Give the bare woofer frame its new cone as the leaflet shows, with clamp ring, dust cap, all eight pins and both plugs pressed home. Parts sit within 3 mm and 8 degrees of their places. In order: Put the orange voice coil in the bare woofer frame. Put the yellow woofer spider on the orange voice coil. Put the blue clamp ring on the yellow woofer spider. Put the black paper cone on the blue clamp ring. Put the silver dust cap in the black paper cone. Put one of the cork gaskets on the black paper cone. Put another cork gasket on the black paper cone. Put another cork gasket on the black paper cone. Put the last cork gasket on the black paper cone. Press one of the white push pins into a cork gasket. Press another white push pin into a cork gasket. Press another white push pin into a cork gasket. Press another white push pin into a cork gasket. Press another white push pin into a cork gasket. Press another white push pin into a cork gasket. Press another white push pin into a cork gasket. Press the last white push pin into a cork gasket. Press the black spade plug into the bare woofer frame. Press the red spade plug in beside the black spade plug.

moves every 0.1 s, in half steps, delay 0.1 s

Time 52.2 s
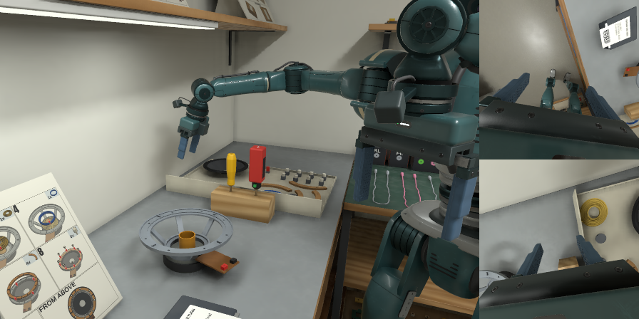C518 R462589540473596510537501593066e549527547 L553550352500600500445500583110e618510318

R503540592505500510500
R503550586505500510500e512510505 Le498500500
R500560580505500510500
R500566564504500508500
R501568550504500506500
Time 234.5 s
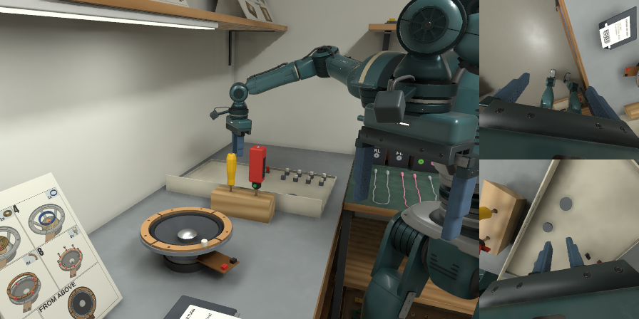C518 R505596565499600501459499591028e574514556 L553550352500600500445500583110e618512318

R578518570502506500500
R580520570502506500500
R578518568502506500500
R576520568502506500500
R574520568500508500500
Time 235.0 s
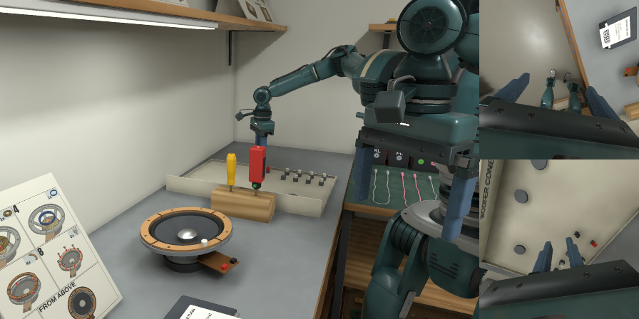C518 R527601584499600502464498593028e589513558 L553550352500600500445500583110e618511318

R576520570500516500500
R576522570500524500500
R574528568498528500500
R570534562498530498500
R557540551500528498500
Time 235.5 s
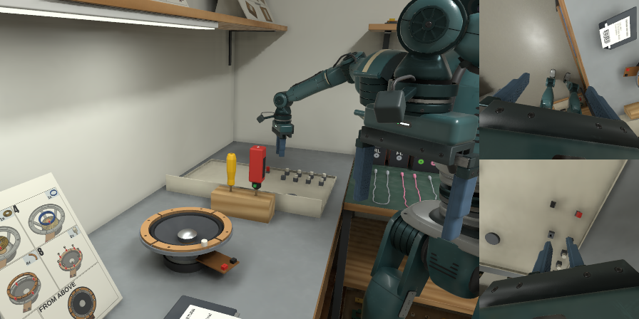C518 R547608603499600501483499599028e598518558 L553550352500600500445500583110e618511318

R542544536500526498500
R523546519500518498500
R508542508500510500500
R502528502
R500514500
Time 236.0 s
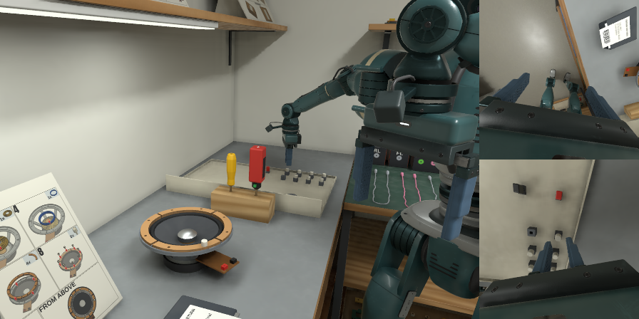C518 R555619610500600500501500600028e597528558 L553550352500600500445500583110e618511318

R500506498
hold
R500500500
hold
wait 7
R500502500
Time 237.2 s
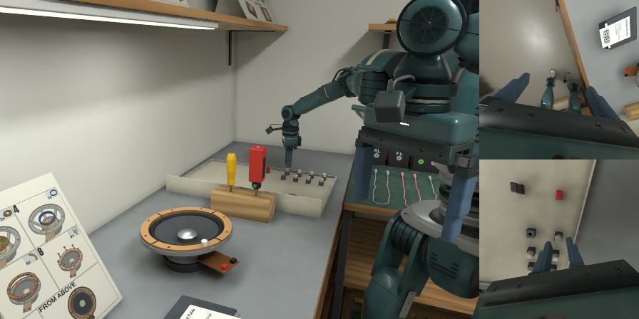C518 R555620610500600500501500600028e597529558 L553550352500600500445500583110e618511318

R498506500
R496510498
R498512498
R500512500
R500510502
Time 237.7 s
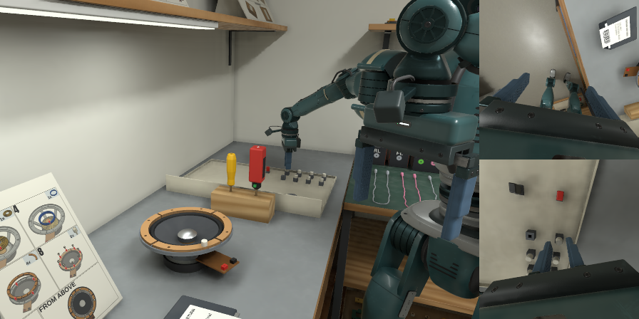C518 R555623610500600500501500600028e596531558 L553550352500600500445500583110e618511318

R500510502
R500508500
R500506500
R500504500
hold
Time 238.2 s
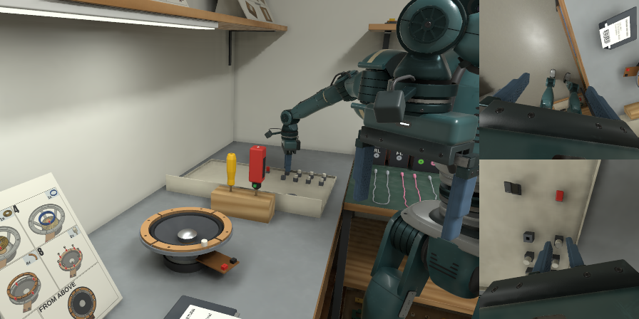C518 R555625610500600500500500600028e595533558 L553550352500600500445500583110e618511318

hold
hold
hold
hold
R500500500500500500472
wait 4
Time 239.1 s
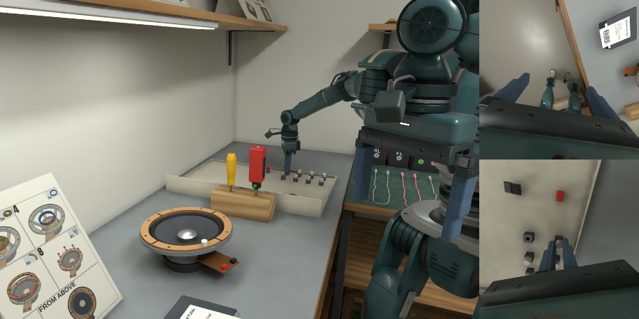C518 R555625610500600500500500600013e595533558 L553550352500600500445500583110e618511318

hold
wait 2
R502488500
R500474500
R500462500500498500500
R496456498500492500500
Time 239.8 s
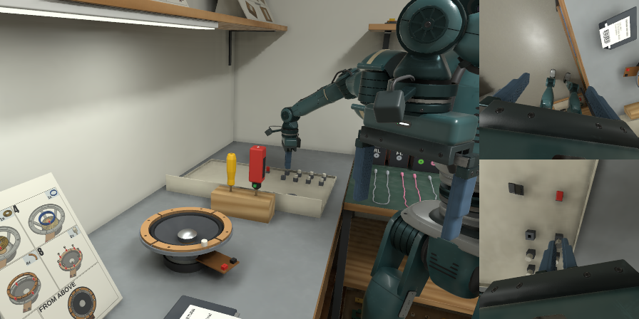C518 R555621610500600500500500600013e596531558 L553550352500600500445500583110e618511318

R483464487500480498500
R470476474500470498500
R454486458500466500500
R443488449500464500500
R439488445500464498500
